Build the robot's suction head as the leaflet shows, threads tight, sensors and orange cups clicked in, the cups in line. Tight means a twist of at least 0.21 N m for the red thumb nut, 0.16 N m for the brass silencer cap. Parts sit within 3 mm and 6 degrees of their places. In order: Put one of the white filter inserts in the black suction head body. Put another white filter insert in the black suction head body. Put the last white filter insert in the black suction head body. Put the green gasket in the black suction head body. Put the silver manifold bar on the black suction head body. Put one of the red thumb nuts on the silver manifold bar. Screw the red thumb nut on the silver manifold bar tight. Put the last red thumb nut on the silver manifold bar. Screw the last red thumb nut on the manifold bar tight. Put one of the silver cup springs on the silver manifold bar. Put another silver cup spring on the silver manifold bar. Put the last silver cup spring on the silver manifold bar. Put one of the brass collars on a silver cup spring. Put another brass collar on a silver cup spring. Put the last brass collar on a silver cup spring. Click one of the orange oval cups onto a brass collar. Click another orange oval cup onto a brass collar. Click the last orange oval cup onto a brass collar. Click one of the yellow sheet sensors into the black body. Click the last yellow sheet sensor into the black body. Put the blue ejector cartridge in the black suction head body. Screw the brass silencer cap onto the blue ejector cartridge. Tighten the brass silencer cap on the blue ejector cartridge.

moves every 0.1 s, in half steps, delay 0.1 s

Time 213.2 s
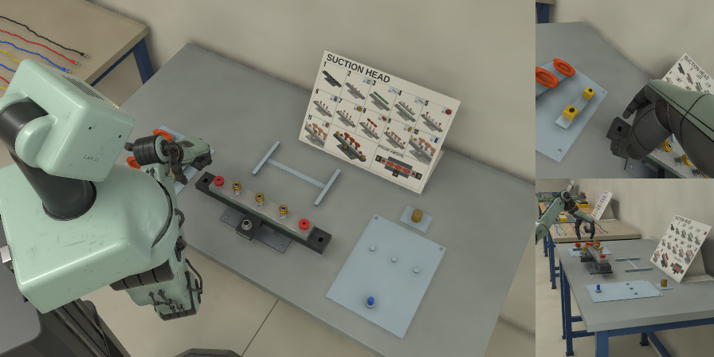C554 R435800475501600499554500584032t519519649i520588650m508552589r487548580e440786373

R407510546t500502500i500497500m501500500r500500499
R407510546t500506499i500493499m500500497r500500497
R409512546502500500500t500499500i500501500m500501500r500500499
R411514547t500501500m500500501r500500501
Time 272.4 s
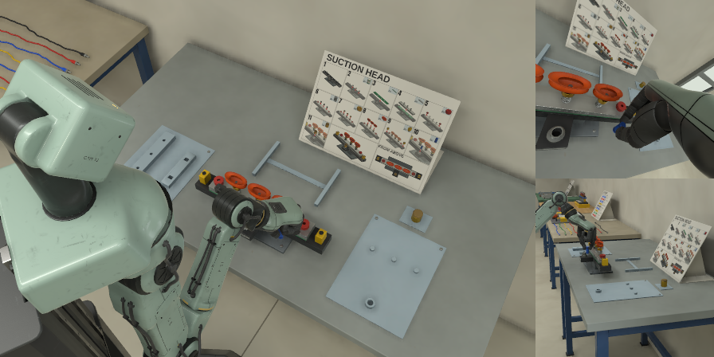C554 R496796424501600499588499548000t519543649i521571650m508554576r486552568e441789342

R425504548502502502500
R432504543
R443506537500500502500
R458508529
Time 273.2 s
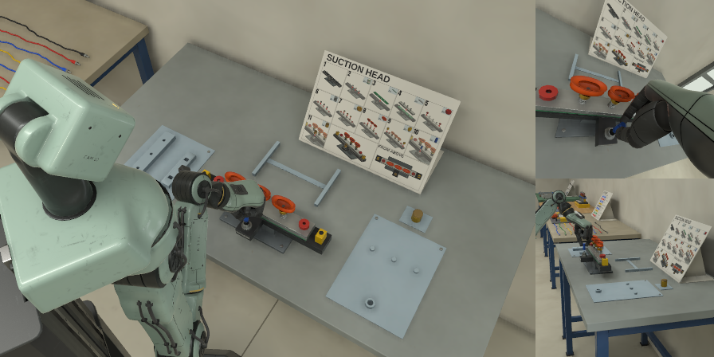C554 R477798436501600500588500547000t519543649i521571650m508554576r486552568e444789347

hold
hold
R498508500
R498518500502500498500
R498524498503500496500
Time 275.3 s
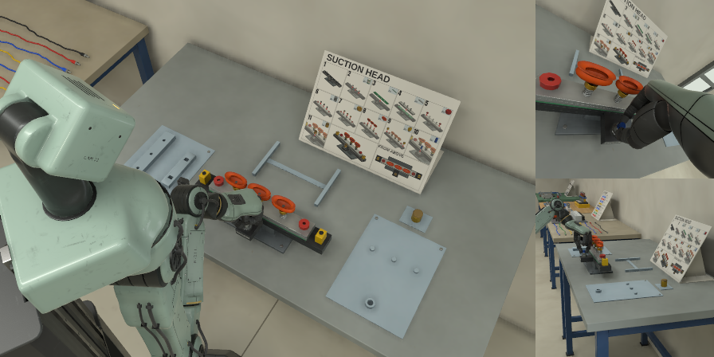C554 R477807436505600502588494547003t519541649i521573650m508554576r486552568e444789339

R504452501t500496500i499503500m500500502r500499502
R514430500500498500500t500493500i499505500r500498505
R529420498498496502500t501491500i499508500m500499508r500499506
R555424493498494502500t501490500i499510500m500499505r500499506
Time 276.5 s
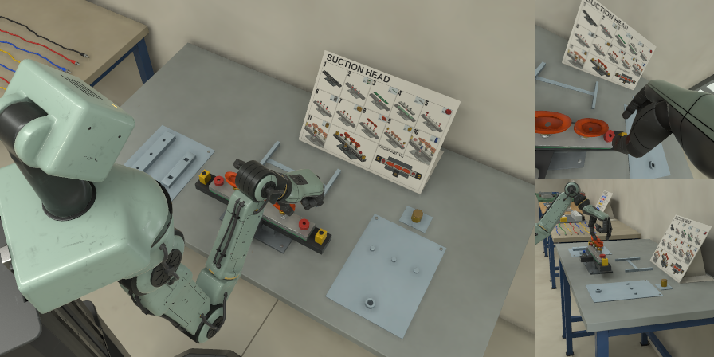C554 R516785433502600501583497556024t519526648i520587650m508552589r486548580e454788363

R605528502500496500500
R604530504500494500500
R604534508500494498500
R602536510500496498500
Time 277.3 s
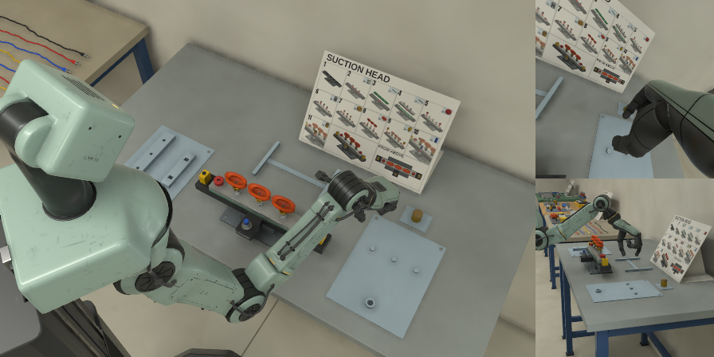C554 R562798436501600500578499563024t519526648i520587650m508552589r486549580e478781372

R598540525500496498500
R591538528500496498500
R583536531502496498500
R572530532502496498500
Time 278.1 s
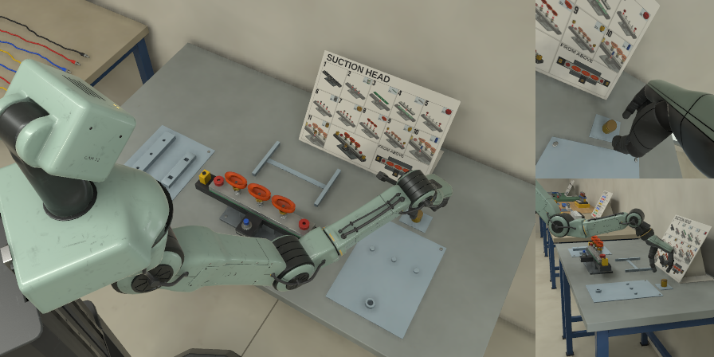C554 R598812447499600499573501568024t519526648i520587650m508552589r486549580e504764382

hold
R499502504
hold
hold
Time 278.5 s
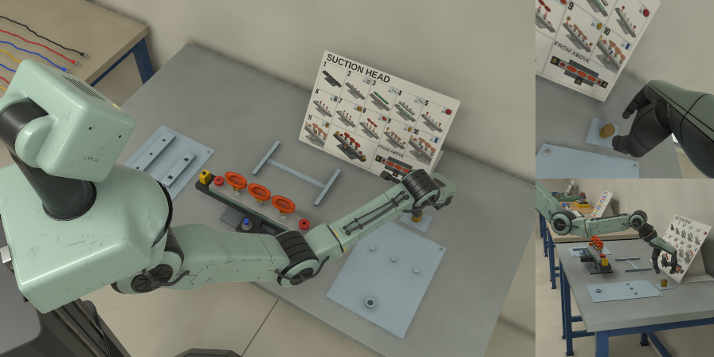C554 R600813448500600499573500568024t519526648i520587650m508552589r486549580e506762383

R496512503
R491530509
R490542511
R493542507
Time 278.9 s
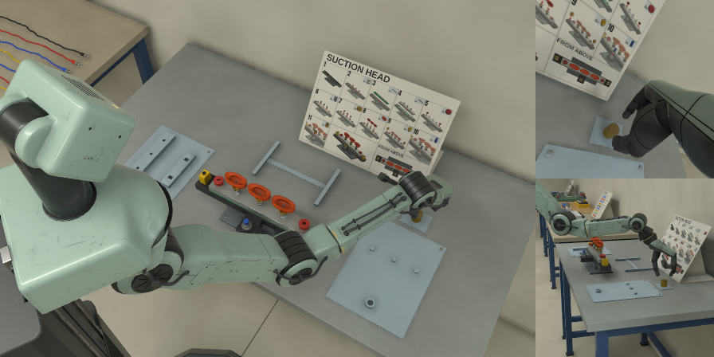C554 R598817450500600499573500568024t519526648i520587650m508552589r486549580e505762384

R496536503
R498528500i499501500
R500516500t500503500i500498500
R500508500t500504500i500496500
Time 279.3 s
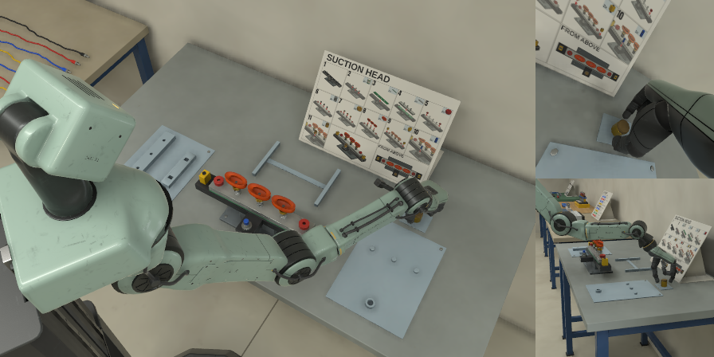C554 R598824450500600499573500568024t519526648i520587650m508552589r486549580e504763384

Rt500504500
Rt500504500i500496500
Rt500503500i500496500
Rt500503500i500496500
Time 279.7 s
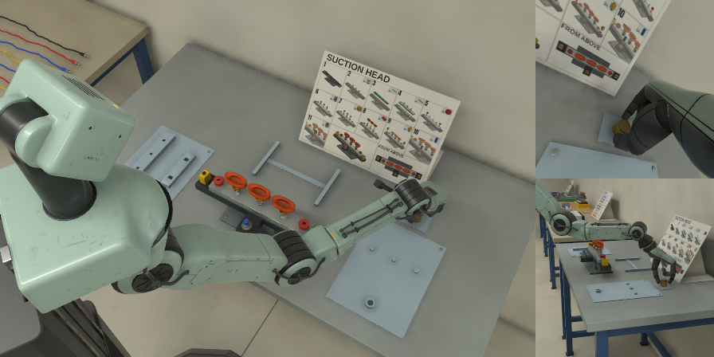C554 R598825451500600500573500568017t520531648i520582650m508552589r486549580e504763384

Rt500503500i501496500
R500500500500498500500t500504500i501496500
Rt499499500i500496500
Rt500503499i500497499
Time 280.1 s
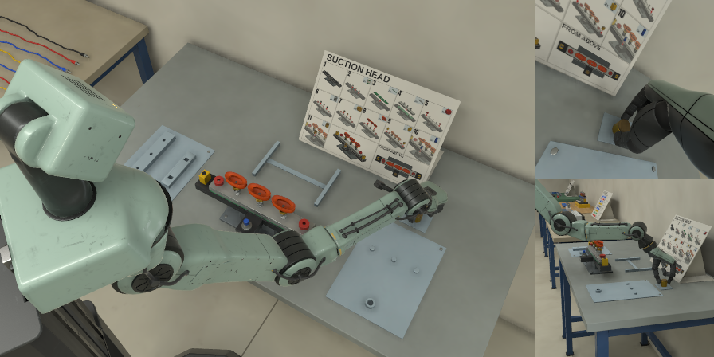C554 R598825450500600500573500568012t520534649i521578650m508552589r486549580e504763384

Rt501510498i501491498m500500497r500500497
Rt502517496i502486496m500500496r500500496
Rt501517495i502485495m500500496
Rt502518495i503483495m500500496r500500497
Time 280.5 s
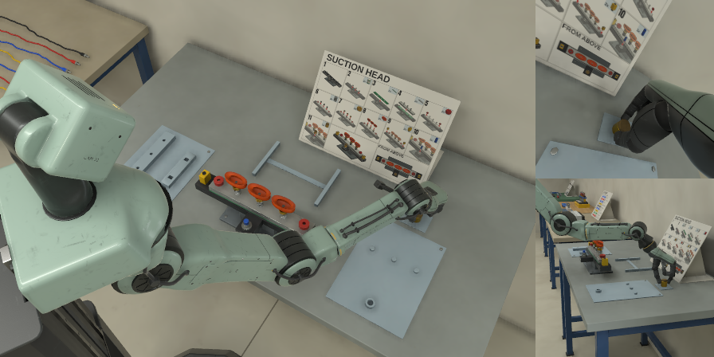C554 R598825450500600500573500568010t520535648i521577650m508552585r486549576e504763384

Rm500500496r500500497
Rm500500496r500500497
Rm500500496r500501497
hold
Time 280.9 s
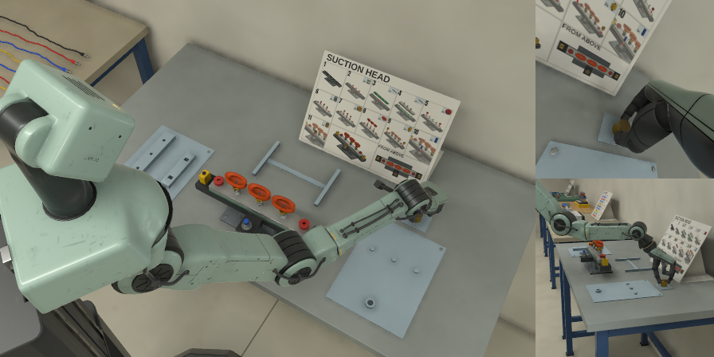C554 R598825450500600500573500568010t520536648i521577650m508552581r486549573e504763384

R500488500m500500497r500501497
R500468500
R500452500m500501498r500501497
R500444500
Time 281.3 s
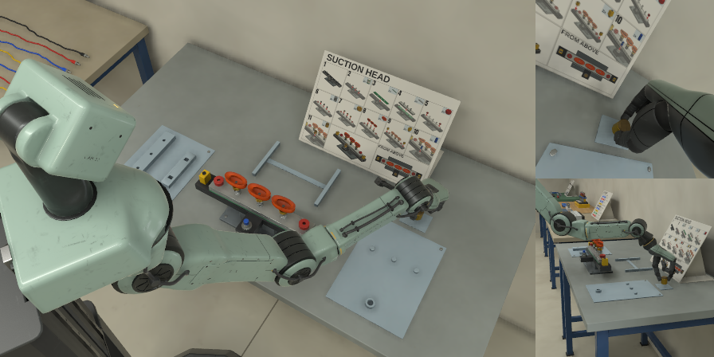C554 R598821450500600500573500568010t520536648i521577650m508553577r486550569e504763384

R500450500
R500460500
R500476500
R500488500
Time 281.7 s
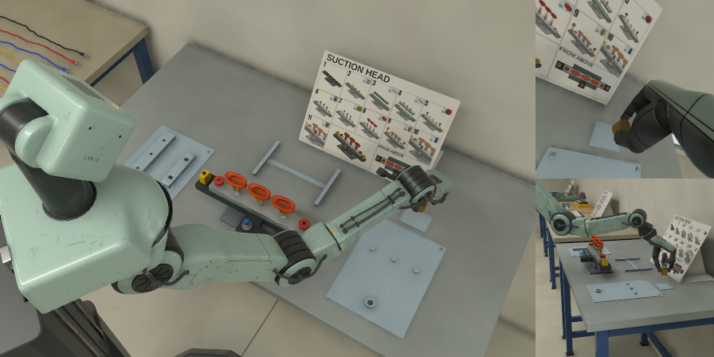C554 R598811450500600500573500568010t520536648i521577650m508553577r486551568e504763384

hold
hold
hold
B497500500
B489500500
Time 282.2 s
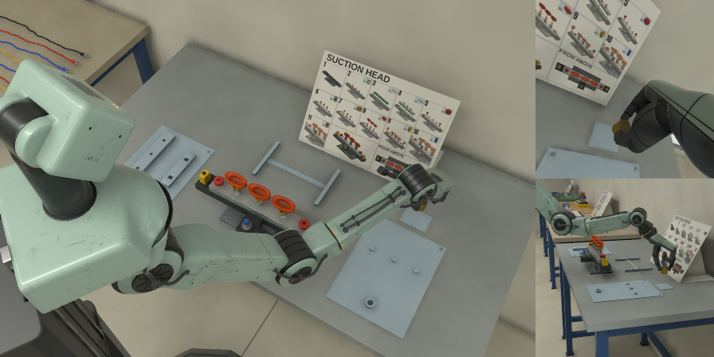C554 R598810450500600500573500568010t520536648i521577650m508553577r486551568e505762384

B478500500
B468500499
B459500498
B451500498
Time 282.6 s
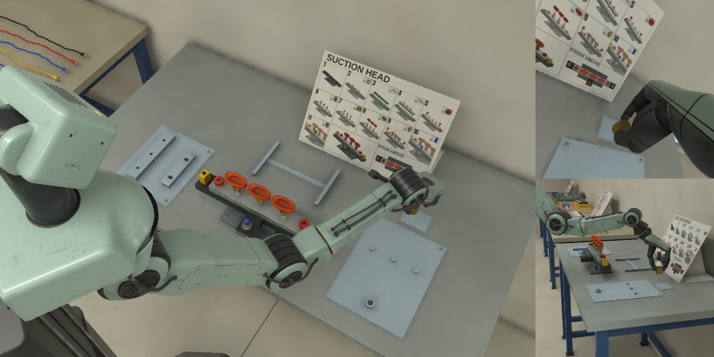C554 R588810446500600499573501569010t520536648i521577650m508553577r486551568e492762378

B446500499
B444500499
B443500500
B444500500
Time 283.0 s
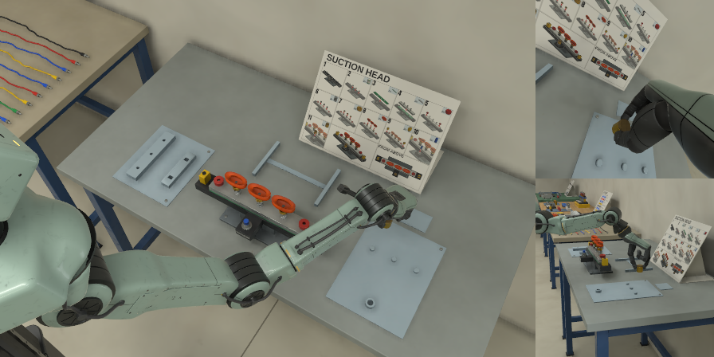C554 R569810436500600500573500568010t520536648i521577650m508553577r486551568e476762370

B448500500
B454500500
B462500500
B471500500
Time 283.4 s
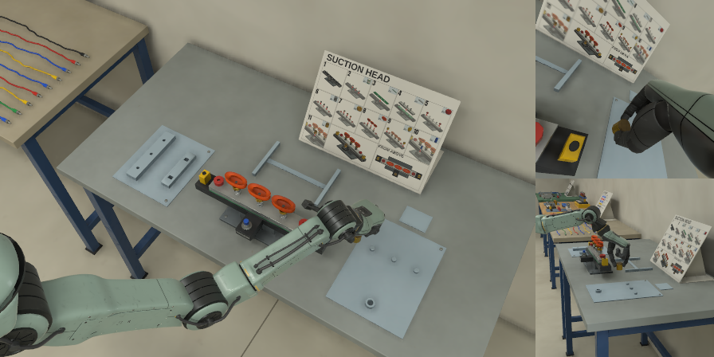C554 R548810425500600500573500568010t520536648i521577650m508553577r486551568e456762359

B481500500
hold
hold
hold
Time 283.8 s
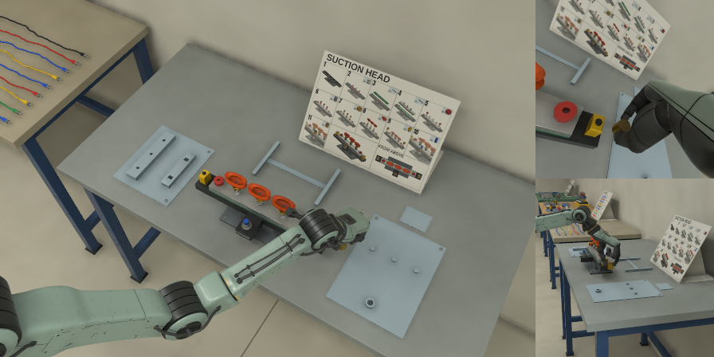C554 R540809421501600500573500568010t520536648i521577650m508553577r486551568e448762355

hold
hold
Rt504517495m500501499r500501499
hold
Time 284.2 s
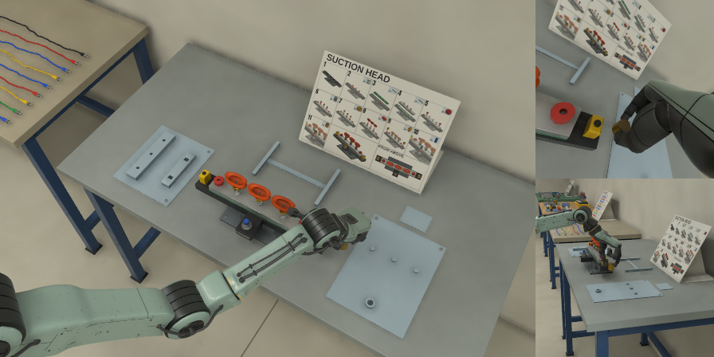C554 R541810421500600500573500568010t520536648i521577650m508553577r486551568e448762355

R502502500
hold
hold
R494478499500502500500t501517495
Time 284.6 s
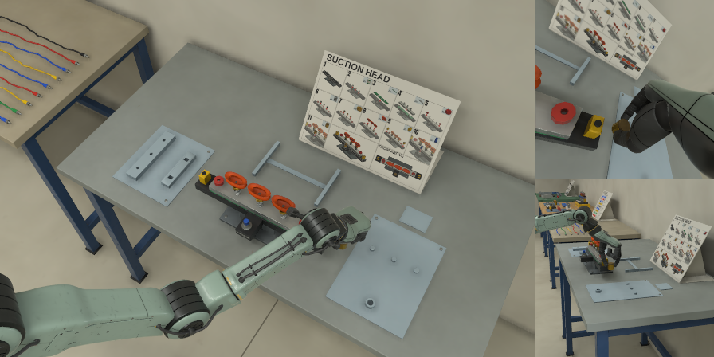C554 R541810421500600500573500568011t522536648i521577650m508554576r486552567e448762355

R488456498500506500500
R472442496500510500500
R450440493500512500500
R424452492500512500500
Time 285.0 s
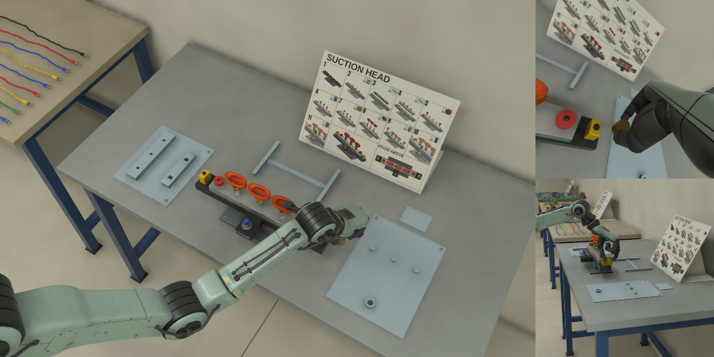C554 R538802421500600500576500565011t521536648i521577650m508554576r486552567e446764355

R408466494500512502500
R399480499498514502500
R398492505498514502500
R398502511498514502500
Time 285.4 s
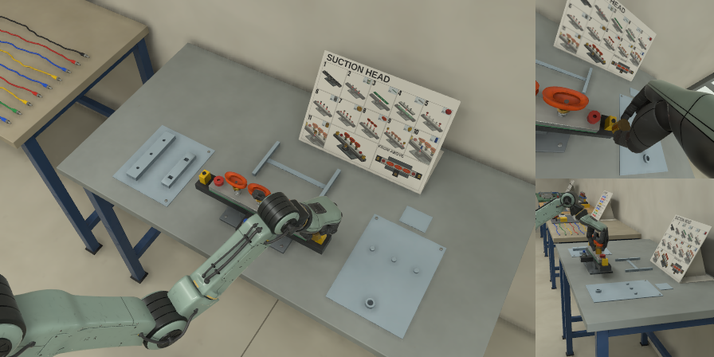C554 R520794419501600500582499557011t521536648i521577650m508554576r486552567e433773353

R399508515500514502500
R400512523499514504500
R403514531497514504500
R416514539498512502500
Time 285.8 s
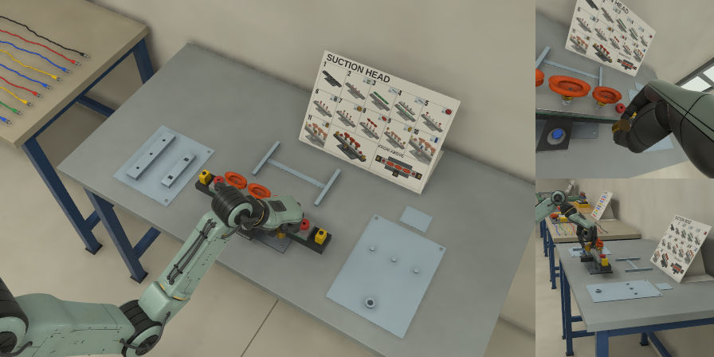C554 R497795422501600501588499548011t521536648i521577650m508554576r486552567e419780351

R430512543500510502500
R444510541500508502500
R457508537500508500500
R470506530t500517495
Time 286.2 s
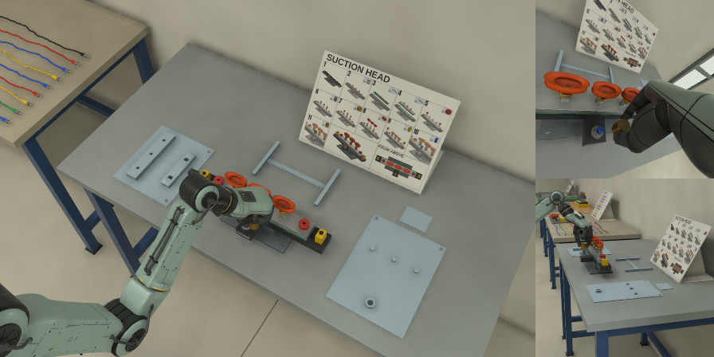C554 R481797431500600500592500540011t521536648i521577650m508554576r486552567e411781353

R481504522500502502500
R492500511
R497500504
hold
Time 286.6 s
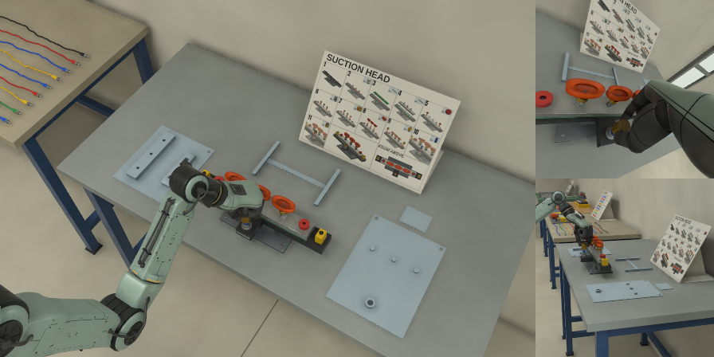C554 R477798436500600500593500537011t520536648i521577650m508554576r486552567e410781356

hold
R502510500
R502522500
R502526498
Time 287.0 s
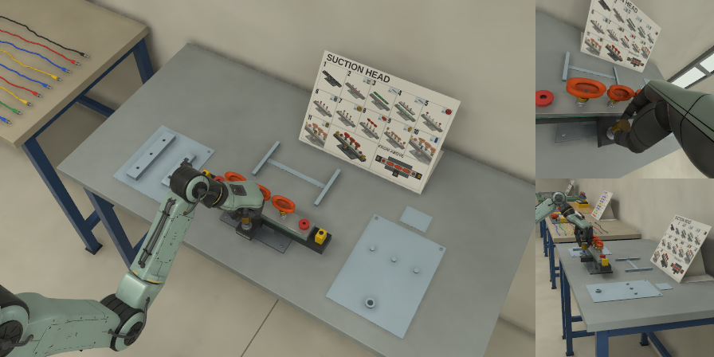C554 R477800436500600500593500538011t520536648i521577650m508554576r486552567e410781356

R500522498
R500518500
R500512500500506500500
R500506500500530498500
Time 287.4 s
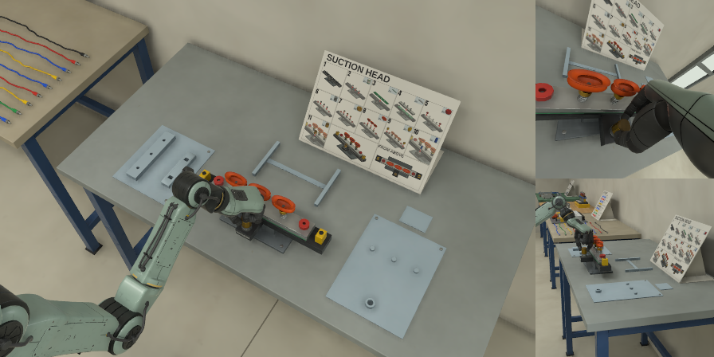C554 R477805436500600500593500537011t520535648i521577650m508554576r486552567e409782354

R500502500500556498500
R502504500500568500500
R502504500500570502500
R500502500498570502500
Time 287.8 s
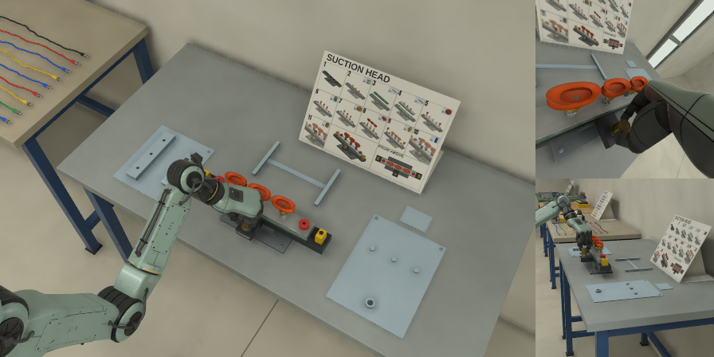C554 R477805436500600501600500496011t519535648i521576650m508554576r486552567e409779360

R500502500498564500500t504517495i502484495
R500502500498540500500
hold
hold
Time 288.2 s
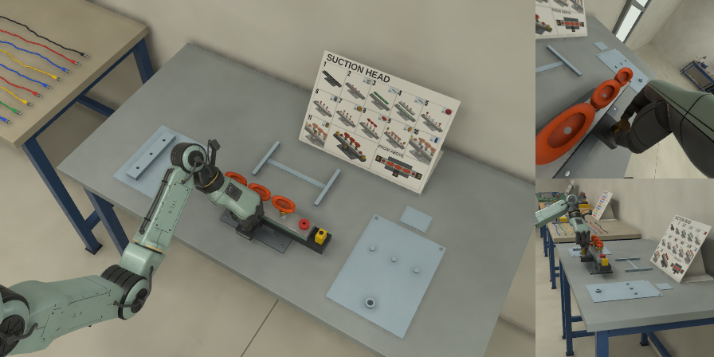C554 R477805436501600500591499459011t519535648i521577650m508554576r486552567e411774370

Rt502513497i501488497
Rt500504499i500496499
R500500500t499500500i500501500
Rt500499500
hold
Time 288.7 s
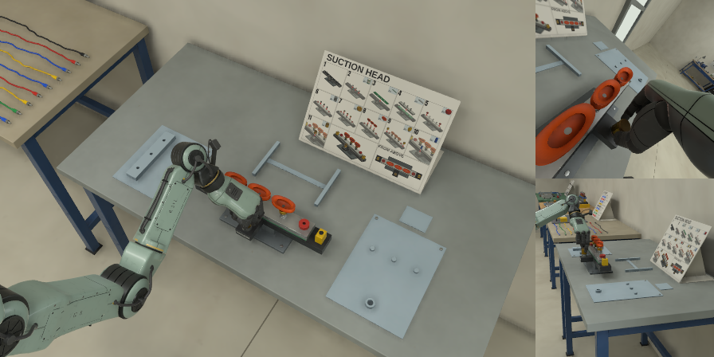C554 R477805436500600500591500459013t519534648i521578650m508554576r486552567e412773370

R499502496t500499500i500501500
R491500479t500497500i500503500
R485500460t500495500i500505500m500499504r500499504
R507498461i499504500m500498508r500498506
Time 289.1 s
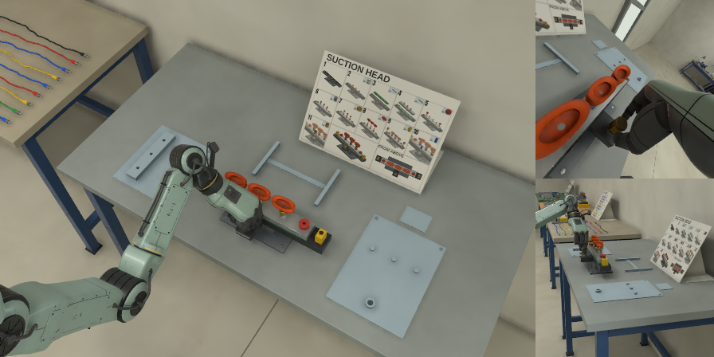C554 R476805433500600500591500459017t519532649i521581650m508554576r486552567e411774369

R532500472m500498509r500499506
R531500498m499500507r500499507
R515502524m500500503r500499506
R504500533m500500503r500499505
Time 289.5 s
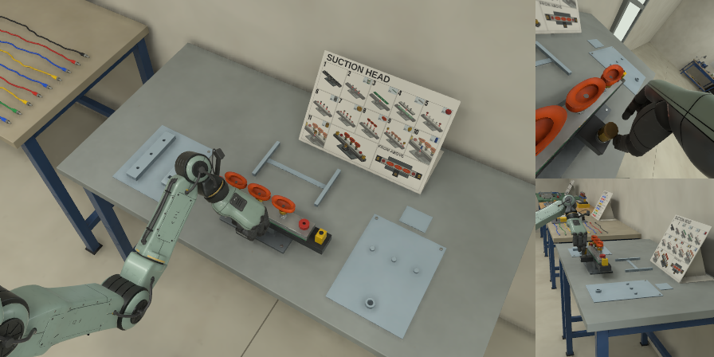C554 R480805430500600500591500459021t515528648i520584650m508552586r486549577e412775367

R501498534m500500503
R510498532t509502501
R523498527t511505500
R527500524t510509500m500500501
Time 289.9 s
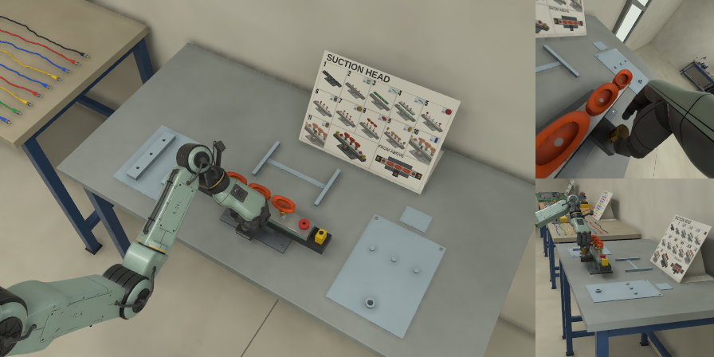C554 R481805436500600500592500460028t516521649i520584650m508552589r486549580e413773370

R517498524t506511499
R471498532t502508499
R430498537t498501500
R442500510t496497500
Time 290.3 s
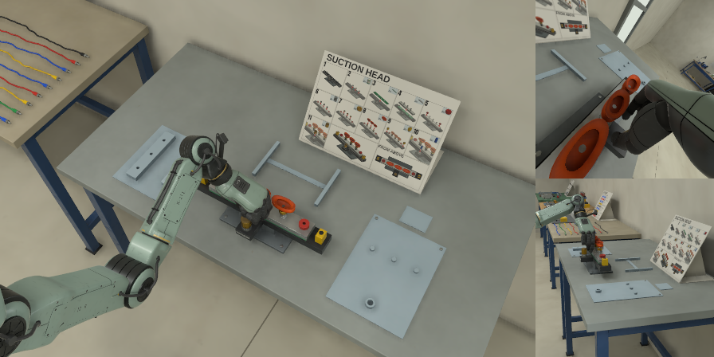C554 R479805442500600500591500459017t524532648i520584650m508552589r486549580e414770375

R478500481t496497500
R500500468
R501502462
R487502462
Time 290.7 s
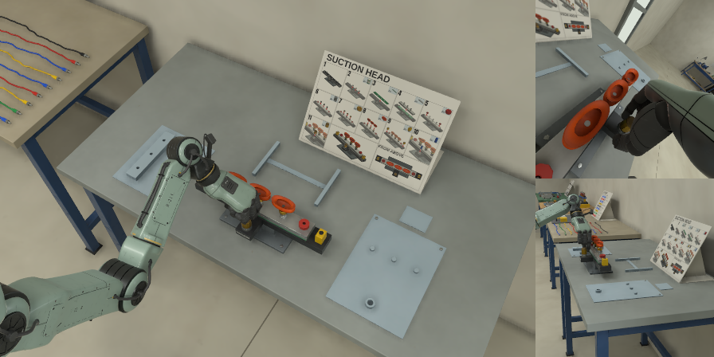C554 R475805440501600500592499460021t520529649i522586650m508552589r486549580e411772373

R474500470i498496499
R469500478i499493499
R481502477i500491499
R528502469i500491499
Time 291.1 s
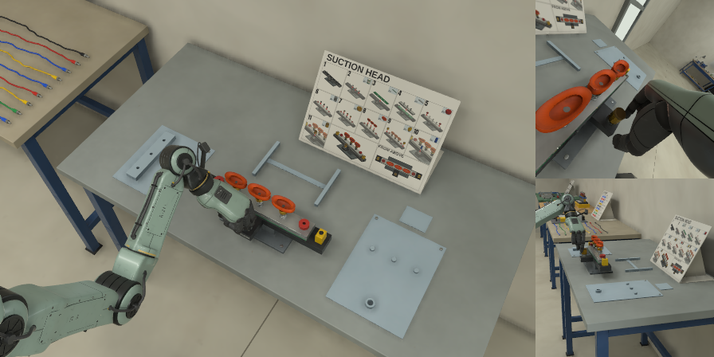C554 R470805433501600500591500459021t520529649i519586650m508552589r486549580e408776368

R572500463i500497499
R560500486i500501500
R524500517i500503500
R504498533
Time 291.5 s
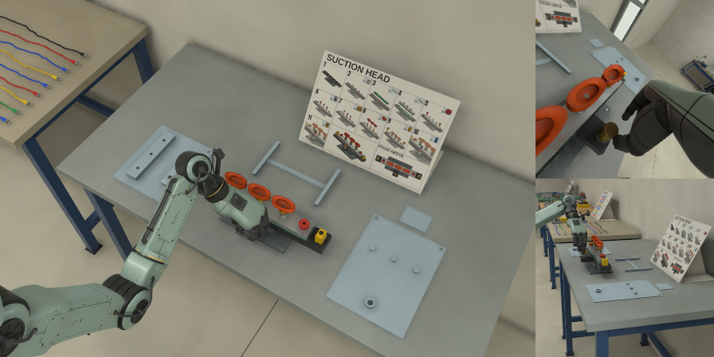C554 R480805430499600500591500459020t515528648i520583650m508552590r486549580e412775367

R499498534
R510498532t508502500
R523500525t510505500
R527500524t509508500
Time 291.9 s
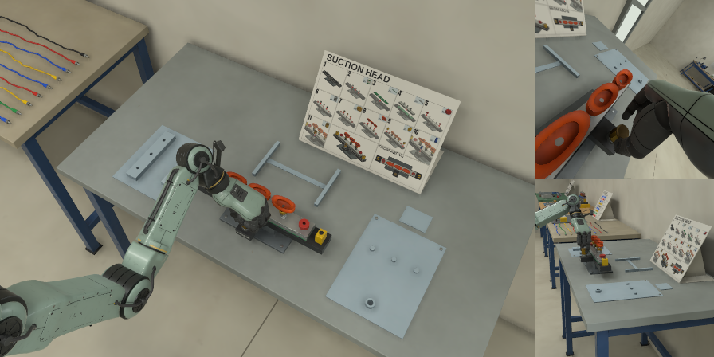C554 R481805436500600499592500460028t518521649i520584650m508552590r486549580e414772371

R517498524t506511499
R471498532t502509499
R430498537t498501500
R442500512t496498500
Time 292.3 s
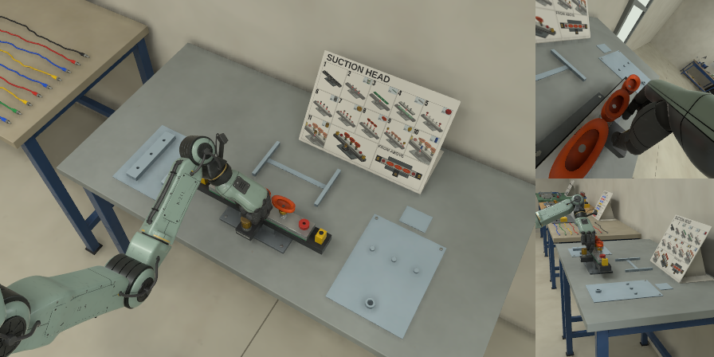C554 R479805442500600500591500459017t524532648i520584650m508552590r486549580e414770375

R478500481t496497500
R500500468
R501502462i498500500
R487502464
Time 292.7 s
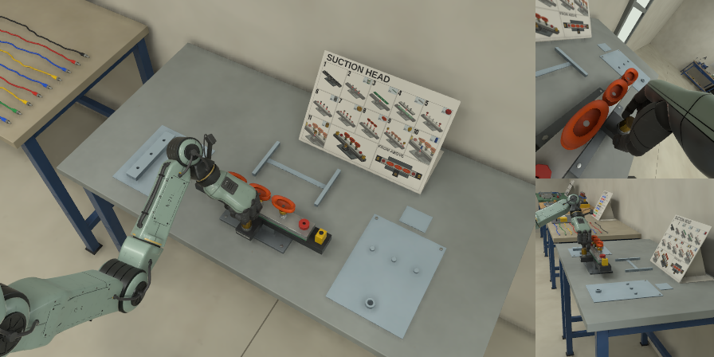C554 R475805440501600500592499460021t519529648i522586650m508552590r486549580e411772373

R473500472i498495500
R469500478i499493500
R481502477i500491499
R530502470i500491499
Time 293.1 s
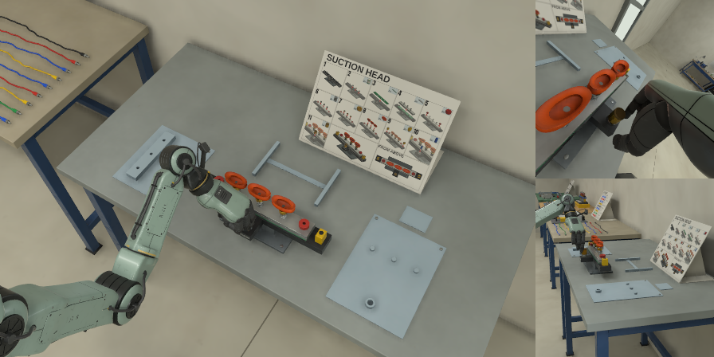C554 R470805433501600500591500459021t519529648i519586651m508552589r486549580e408776368

R574500463i500498499
R560500486i500501500
R522500517i500503500
R502498533
